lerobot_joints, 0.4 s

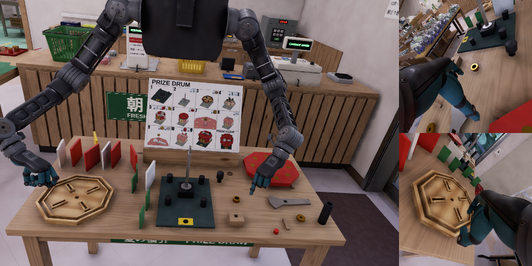R joints 8 34 6 64 77 -80 -112, 468 -441 868, 22 6 -97, 16 98 9, 21, tips 17 22 107, 17 72 107, 6 44 74, -10 40 66. L joints -18 37 0 98 66 -55 -57, 387 340 856, 0 0 -100, -65 76 0, 71, tips 15 12 123, 15 -105 124, 6 -43 74, -10 -41 66. Torso joints 528. Base. Camera 1209 -11 1516, -88 9 -47, 5 99 10
{"right_j1.pos": 7.8, "right_j2.pos": 33.7, "right_j3.pos": 6.2, "right_j4.pos": 64.4, "right_j5.pos": 77.4, "right_j6.pos": -79.9, "right_j7.pos": -112.0, "right_grip.pos": 22, "right_thumb_x.pos": 16.6, "right_thumb_y.pos": 21.7, "right_thumb_z.pos": 106.6, "right_index_x.pos": 16.6, "right_index_y.pos": 72.3, "right_index_z.pos": 107.4, "right_middle_x.pos": 6.3, "right_middle_y.pos": 43.6, "right_middle_z.pos": 74.1, "right_ring_x.pos": -9.9, "right_ring_y.pos": 40.4, "right_ring_z.pos": 66.0, "left_j1.pos": -17.7, "left_j2.pos": 36.6, "left_j3.pos": -0.2, "left_j4.pos": 98.2, "left_j5.pos": 66.3, "left_j6.pos": -54.6, "left_j7.pos": -56.9, "left_grip.pos": 74, "left_thumb_x.pos": 15.3, "left_thumb_y.pos": 12.2, "left_thumb_z.pos": 123.0, "left_index_x.pos": 15.1, "left_index_y.pos": -105.4, "left_index_z.pos": 123.8, "left_middle_x.pos": 5.7, "left_middle_y.pos": -43.1, "left_middle_z.pos": 74.1, "left_ring_x.pos": -10.0, "left_ring_y.pos": -40.6, "left_ring_z.pos": 66.1, "t1.pos": 528.3, "forward.pos": 0.0, "left.pos": 0.0, "turn_left.pos": 0.0}

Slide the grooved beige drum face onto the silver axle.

{"right_j1.pos": 7.5, "right_j2.pos": 33.4, "right_j3.pos": 8.2, "right_j4.pos": 62.7, "right_j5.pos": 78.9, "right_j6.pos": -80.1, "right_j7.pos": -115.6, "right_grip.pos": 22, "right_thumb_x.pos": 16.0, "right_thumb_y.pos": 21.6, "right_thumb_z.pos": 106.7, "right_index_x.pos": 16.4, "right_index_y.pos": 72.4, "right_index_z.pos": 107.4, "right_middle_x.pos": 6.3, "right_middle_y.pos": 43.6, "right_middle_z.pos": 74.2, "right_ring_x.pos": -9.9, "right_ring_y.pos": 40.6, "right_ring_z.pos": 66.0, "left_j1.pos": -17.7, "left_j2.pos": 36.6, "left_j3.pos": -0.2, "left_j4.pos": 98.2, "left_j5.pos": 66.3, "left_j6.pos": -54.6, "left_j7.pos": -57.0, "left_grip.pos": 75, "left_thumb_x.pos": 15.4, "left_thumb_y.pos": 12.6, "left_thumb_z.pos": 123.3, "left_index_x.pos": 15.2, "left_index_y.pos": -105.6, "left_index_z.pos": 123.7, "left_middle_x.pos": 5.7, "left_middle_y.pos": -43.2, "left_middle_z.pos": 74.3, "left_ring_x.pos": -10.0, "left_ring_y.pos": -40.6, "left_ring_z.pos": 66.2, "t1.pos": 528.7, "forward.pos": 0.1, "left.pos": 0.0, "turn_left.pos": 0.0}
